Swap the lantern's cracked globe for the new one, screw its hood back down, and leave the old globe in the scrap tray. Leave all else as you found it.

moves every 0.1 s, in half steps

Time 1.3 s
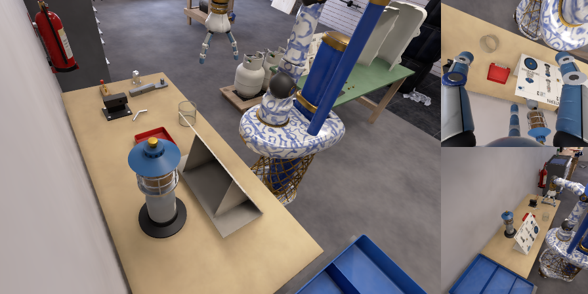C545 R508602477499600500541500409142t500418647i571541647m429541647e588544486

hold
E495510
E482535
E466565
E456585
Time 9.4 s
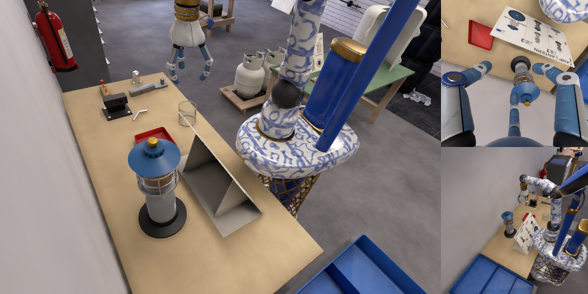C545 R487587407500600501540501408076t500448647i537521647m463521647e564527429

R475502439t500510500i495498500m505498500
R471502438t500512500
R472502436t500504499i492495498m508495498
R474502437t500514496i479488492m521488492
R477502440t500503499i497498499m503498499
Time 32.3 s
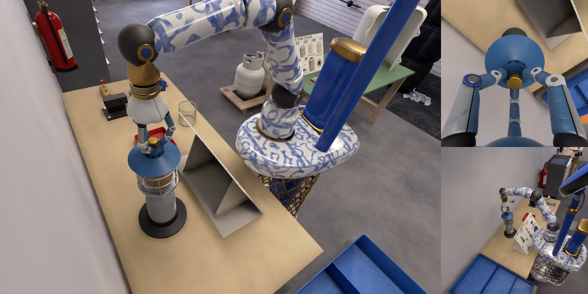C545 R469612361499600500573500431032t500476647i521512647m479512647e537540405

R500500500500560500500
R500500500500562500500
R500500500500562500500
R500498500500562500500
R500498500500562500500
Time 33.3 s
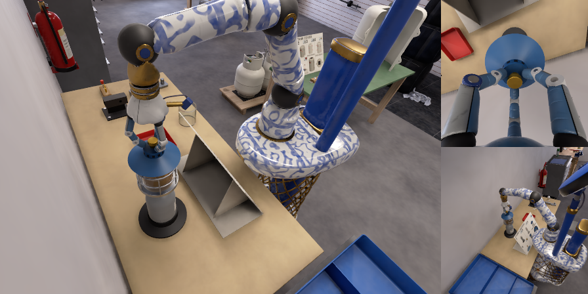C545 R469612361500600500466500406032t500476647i521512647m479512647e539540402

R502500501500562500500
R499500502500562500500
R500500500500562500500
R500500500500562500500
R500498500500560500500
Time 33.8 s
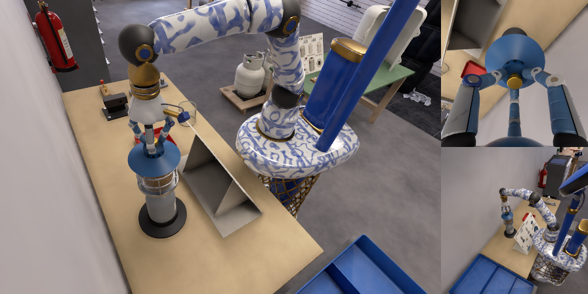C545 R470612361500600501420500441032t500476647i521512647m479512647e540541400

R500498500500560500500
R500500500498562499500
R500500500498562499500
R499500502500558500500
R499500502500536500500
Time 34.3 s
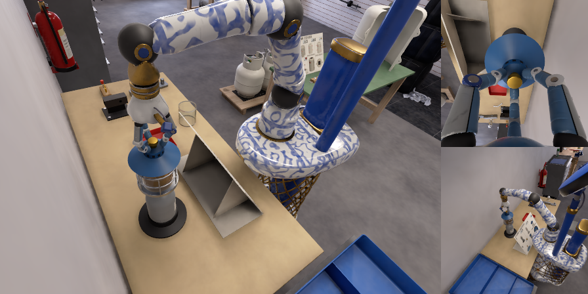C545 R469612360500600500400500491032t500476647i521512647m479512647e541541398

R500500500500512500500
hold
hold
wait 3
Rt500506499i496497500m504498500
hold
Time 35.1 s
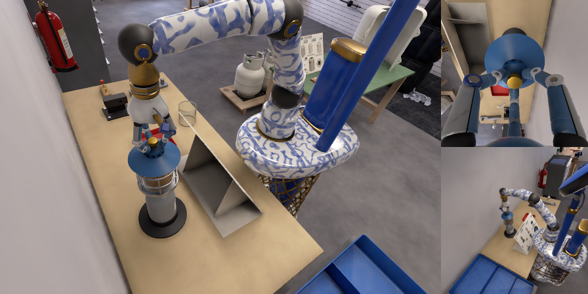C545 R469612360500600500400500493028t500479647i519511647m480511647e541541398

Rt500506500i496497500m504497500
Rt500499500i495498500m504497500
Rt500499500i499500500m504497500
Rt500503499i497499499m502499499
Rt500508497i493496496m506497496
Rt500510496i489494494m509495494
Rt500508497i491495496m508496496
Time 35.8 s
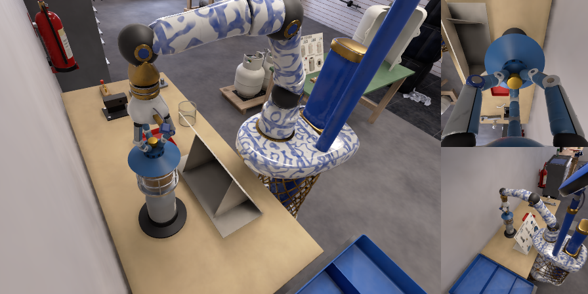C545 R469612360501600500400501493021t500481646i516509646m484509646e541541398

Rm507496497
hold
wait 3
R500496500500484500500
R499496502500458500500
R499498502500440500500
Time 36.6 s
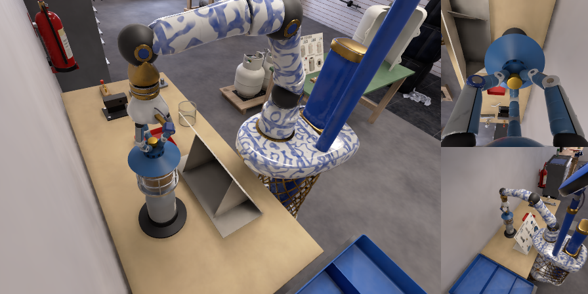C545 R469612360500600500402501479021t500482647i516510647m484509646e541541398

R500498500500432500500
R500496500500432500500t500508497i491494495m509496496
R500496500500432500500t500509496i490493494m510495495
R499498502500432500500m511495495
R501498502500432500500
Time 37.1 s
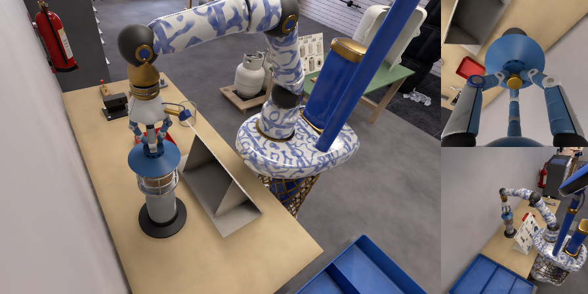C545 R469612361500600501434501425020t500482647i516509646m484509646e539541401

R502496501500432500500t500509496
R500496500500432500500
R500496500500432500500
R500496500500432500500
R502496501500432500500
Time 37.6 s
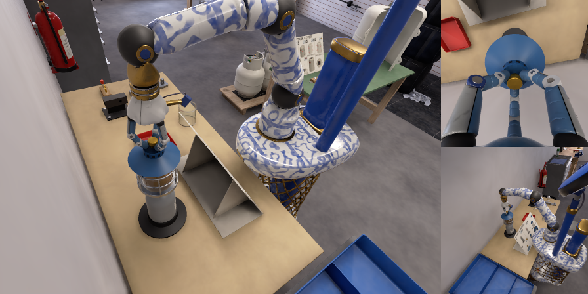C545 R469612361500600501492501400020t500482646i516509646m484509646e538540403

R502496501500432500500
R500496500500432500500
R499496502498446499500
R501496502498474499500
R502496501500494500500
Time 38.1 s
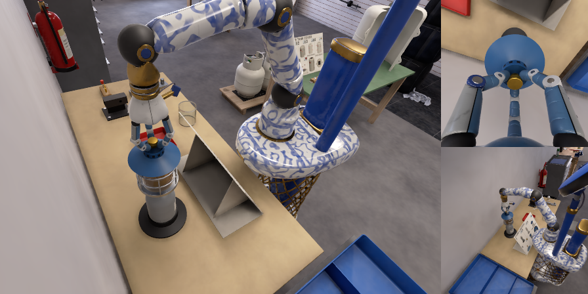C545 R469612361500600500541500409020t500483646i516510646m484509646e537540405

Rt500507497i492493496m509495495
Rt500506498i493494497m507496497
R502498501t500507497i492494496m509495496
Rt500508497i491493495m510495495
Rt500509496i490493494m511494494
Ri490493495
R499496502
hold
R500500500
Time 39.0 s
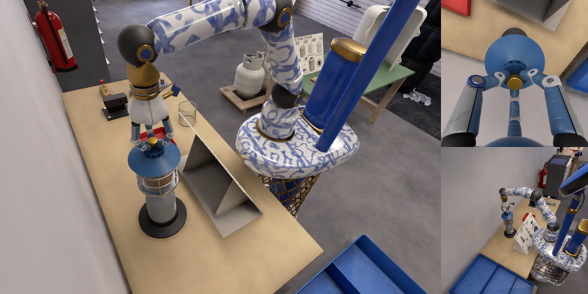C545 R469612361500600500541500409020t500483646i516509646m484509646e537540405

R502500501
R502498501
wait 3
Rt500507497i492494495m510495495
Rt500506497i492495496m509496496
hold
hold
Rt500508497i491494495m509494495
Ri490494495m510494495
hold
hold
R500498500
hold
hold
Rt500505498i493496497m507496497
Rt500502499i498499499m502499499
Rt500499500i501500500m499500500
R500500500t500499500i501501500m499501500
Rt500498500i502501500m498501500
Rt500498500i502501500m498501500
Rt500496500i504502500m496502500
Rt500496500i504502500
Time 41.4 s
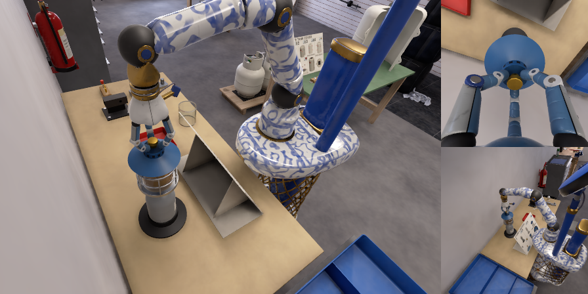C545 R469612361500600500541500409025t500480646i518510646m482511646e536540405

Rt500496500i503502500m498501500
Rt500497500i501501500
Rt500499500
Rt500501500
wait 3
R500496500
R500494500t500501500
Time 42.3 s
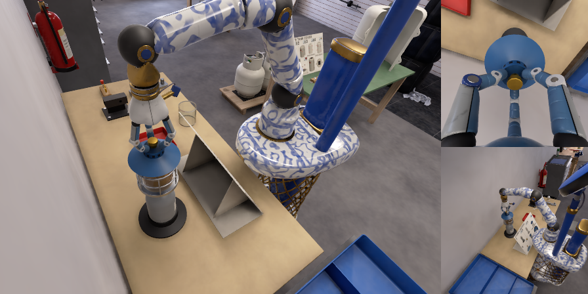C545 R469612361500600500541500409030t500477646i520512646m480512646e536540405

R500492500t500499500
R500492500
R498492499i501500500
R498492499
hold
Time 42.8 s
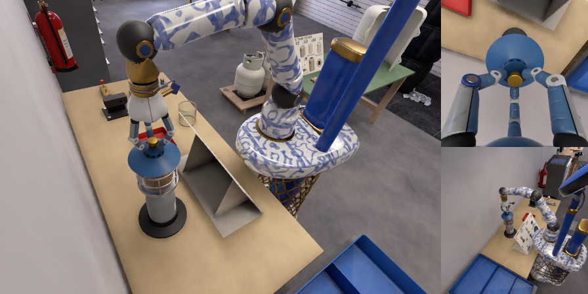C545 R469610361500600500541500409031t500476646i521512646m480512646e536540405

hold
Rm499500500
hold
Rt500502500i499499500m501499500
Rt500504500i497498500m503498500
hold
Rt500504500i496498500m503498500
Rt500504500i496498500m504498500
Rt500504500i501500500
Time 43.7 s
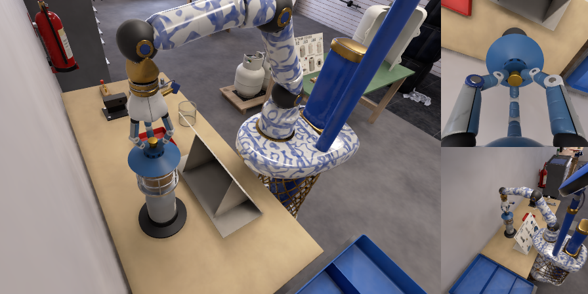C545 R469610361500600500541500409024t500481647i518510647m483509646e536540405

Rt500501500i499499500m501500500
Rt500503498i495497498m504498498
Rt500504498i493496497m505497497
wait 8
R500498500500494500500
R500498500500480500500
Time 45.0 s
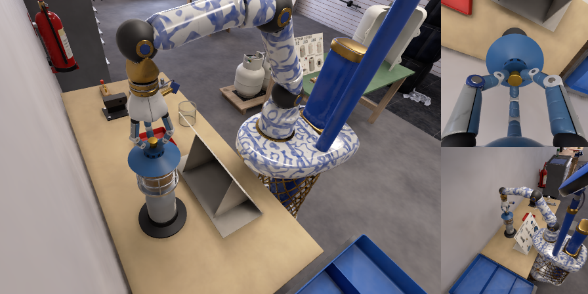C545 R469610361500600500544500410022t500481646i517510646m484509646e536540405

R500500500500472500500
R500500500500470500500
R500498500500470500500
R500498500500468500500
R500500500500468500500
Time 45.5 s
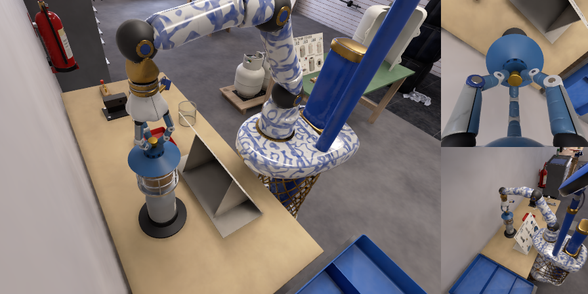C545 R469610361500600500568500427022t500481646i517510646m483509646e536540406

R500500500500470500500
R500498500500470500500
R500498500500468500500
R500500500500468500500i496495498m506499498
R499500502500470500500
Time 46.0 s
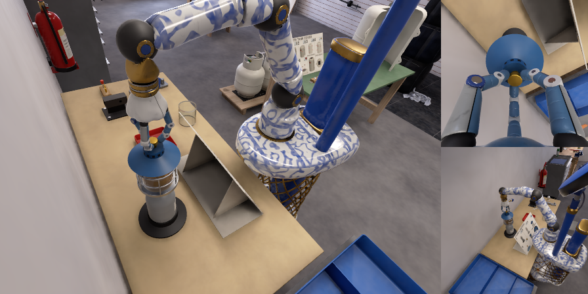C545 R469610361500600500586500450022t500482646i517510646m484509646e535540407

R499498502500470500500
R500498500500470500500
R502500501500470500500
R502500501500470500500
R499498502500468500500
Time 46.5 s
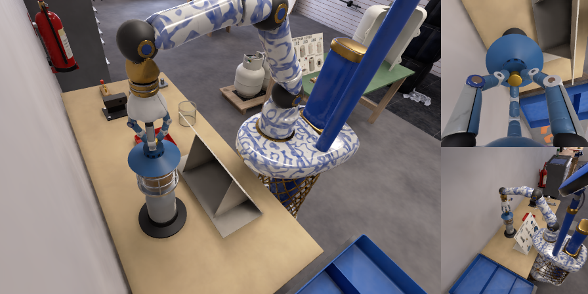C545 R469610361500600500597500476022t500482646i517510646m484509646e534540408

R499498502500468500500
R499500502498476499500
hold
R500498500500498500500
Rt500505498i494495497m507498497
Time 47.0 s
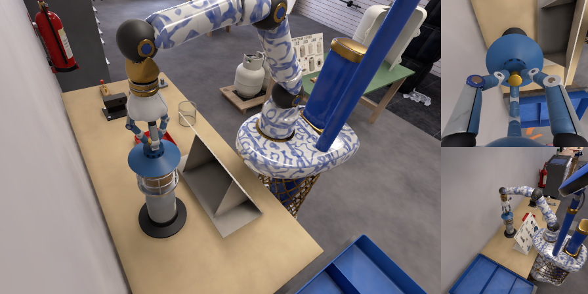C545 R469610361500600500599500490022t500482646i517510646m484509646e534540409

Rt500504498i495496497m506498497
Rt500502499i497498499m503499499
Rt500499500i500500501m500500501
Ri501500500m499500500
Rt500498500i502501500m499501500
Rt500498500i502501499m498501499
Rt500497500i503501500m497502500
Rt500497500i502501500
Rt500497500
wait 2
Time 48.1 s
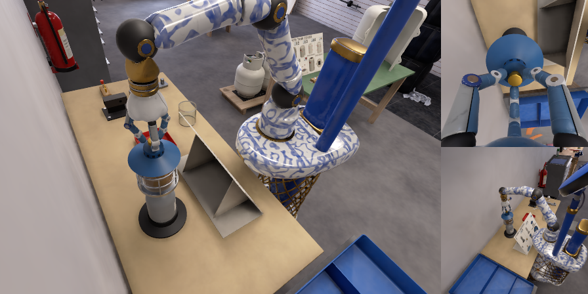C545 R469610361500600500599500490032t500476646i521512647m479512647e534540409

Rm499501500
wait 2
R500500500500514500500
R500500500500538500500
R502500501500556500500
R502500501500562500500
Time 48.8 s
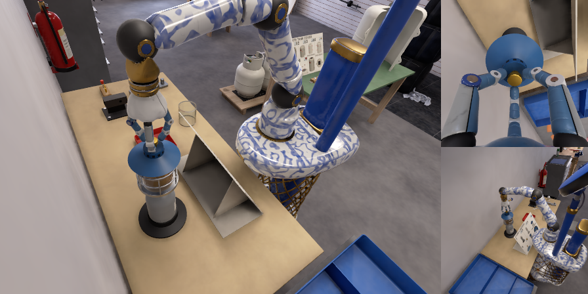C545 R469610361500600500592500460033t500476646i521512647m479512647e534540408

R499500502500562500500
R500500500500562500500
R500498500500562500500
R500498500500562500500
R500500500500560500500
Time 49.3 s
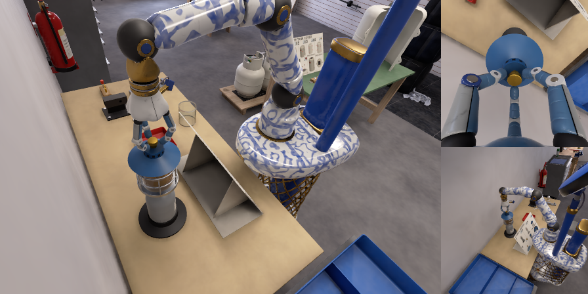C545 R469610361499600500555500416033t500476646i521512647m479512647e536540407

R500500500500562500500
R500500500500562500500
R500500500500562500500
R500500500500560500500
R500500500500560500500
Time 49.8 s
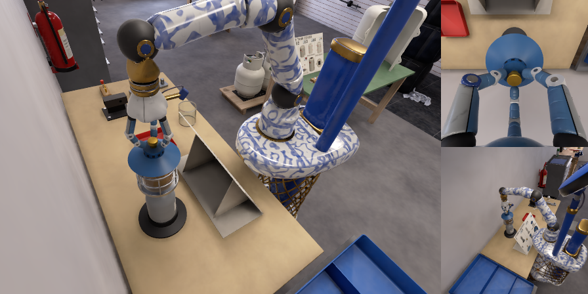C545 R469610361499600500506500400033t500476646i521512647m479512647e537540405

R500500500500562500500
R500500500500562500500
R500498500500562500500
R499498502500562500500
R499500502500562500500
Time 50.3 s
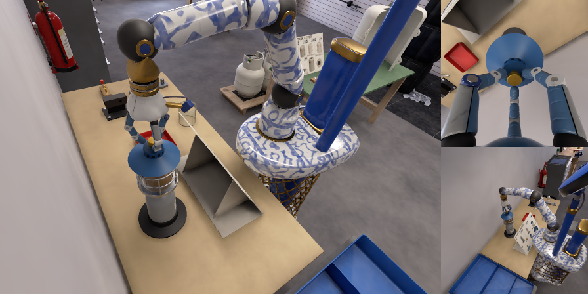C545 R469610361499600501445500417033t500476646i521512647m479512647e538540403

R500500500500562500500
R501500498500560500500
R502500501500560500500
R501500502500562500500
R500498500500562500500
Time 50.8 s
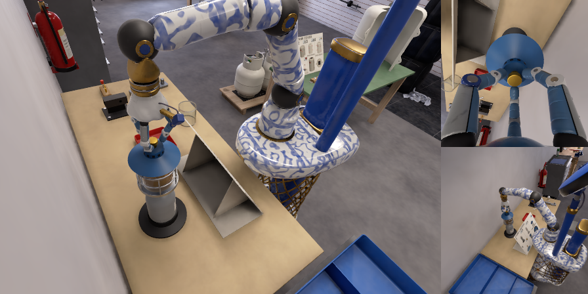C545 R469610361500600501408500461033t500476646i521512647m479512647e539540401

R500500500500562500500
R500500500500562500500
R500500500500562500500
R500500500500548500500
R500500500500522500500
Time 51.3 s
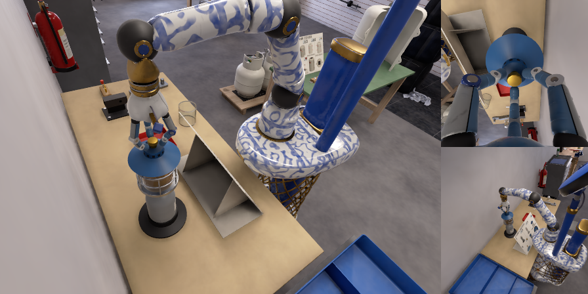C545 R469610360500600501400500510033t500476646i521512647m479512647e540541399

hold
hold
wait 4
Rt500505500i495498500m504497500
hold
Rt500505500i495498500m504498500
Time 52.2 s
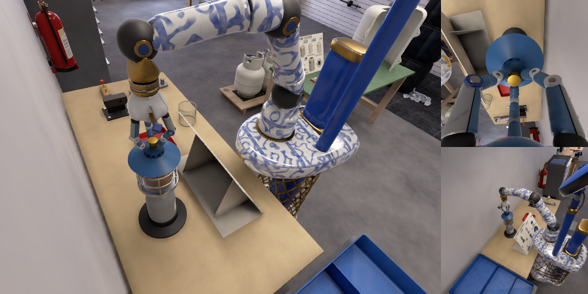C545 R469610360500600501401500510025t500480647i517510647m481510647e540541399

Rt500505500i495497500m505498500
Rt500499500i499499500m505498500
Rt500502499i498498499m502499499
Rt500505498i494496497m505497497
Rt500507497i492495496m507496496
Rt500506498i493496497m506497497
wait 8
R499500502500484500500
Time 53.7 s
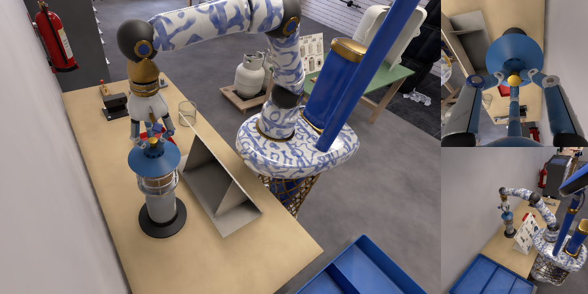C545 R469610360500600501401500510022t500481647i516509647m483509646e540541399

R499500502500452500500
R499498502500430500500
R500498500500422500500
R500500500500422500500t500506497i493495496m507497497
R499500502500422500500t500507497i492494495m508496496
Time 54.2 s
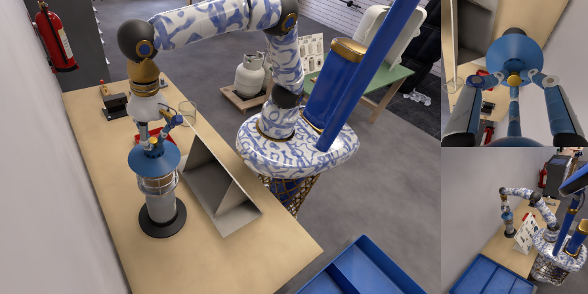C545 R470610360500600501412500452022t500481647i516510647m483509646e539540402

R499498502500424500500
R499498502500424500500
R500498500500422500500i491494496
R500498500500422500500
R499498502500422500500
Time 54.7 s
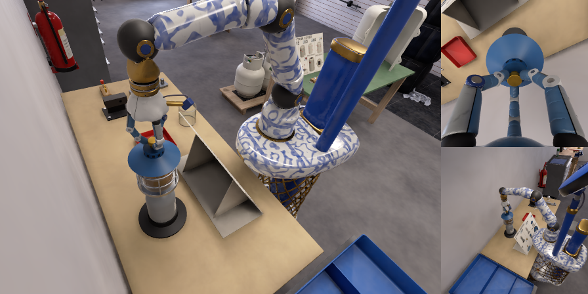C545 R469610361500600501466500406022t500481646i516510647m484509646e537540405

R499498502500422500500
R499498502500422500500
R500498500500424500500
R500498500500424500500
R500498500500422500500
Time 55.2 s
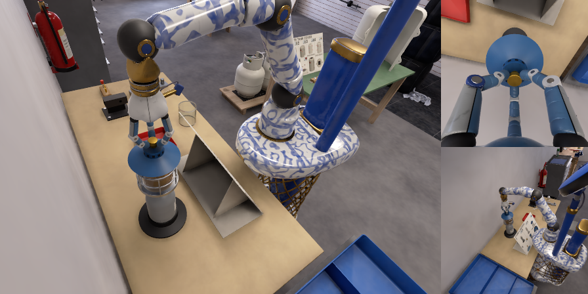C545 R469610361499600500537500407022t500481646i516510647m484509646e536540407

R500498500500422500500
R499498502500422500500
R500498500500422500500
R500498500500424500500
R500498500500424500500
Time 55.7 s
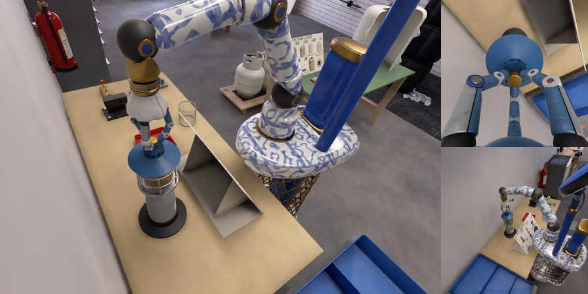C545 R469610361500600500589500455022t500481646i516510647m483509646e534540409

R499498502500422500500
R499498502500422500500
R500498500500422500500
R500498500500440500500m509497496
R500498500500470500500
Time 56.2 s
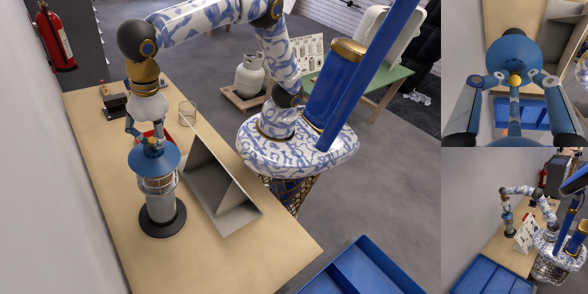C545 R469610361500600500598500521022t500481646i516510647m483509646e532540412

Rt500505498i494493496m508498497
Rt500504498i495494497m507498497
hold
R500500500500500500500t500505498i493494496m507497497
R500498500t500506498m508496497
Ri492494496
R499496502m509496496
hold
R500500500
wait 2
